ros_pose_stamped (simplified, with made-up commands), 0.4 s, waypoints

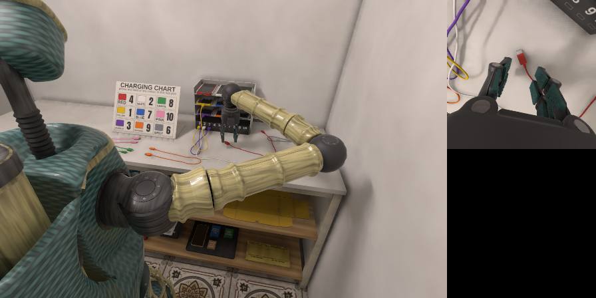R 683 -343 816, 10 3 -99, 22 -98 0, 48. Base. Camera -329 -453 1392, 84 11 -54, 15 -99 3
pose: {position: {x: 0.6832, y: -0.3435, z: 0.8159}, orientation: {x: -0.993, y: -0.109, z: -0.051, w: 0.008}}
gripper: {position: 0.0484}
base: {forward: 0.0000, left: 0.0000, turn_left: 0.000}

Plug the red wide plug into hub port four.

pose: {position: {x: 0.6825, y: -0.3443, z: 0.8104}, orientation: {x: -0.993, y: -0.106, z: -0.051, w: 0.008}}
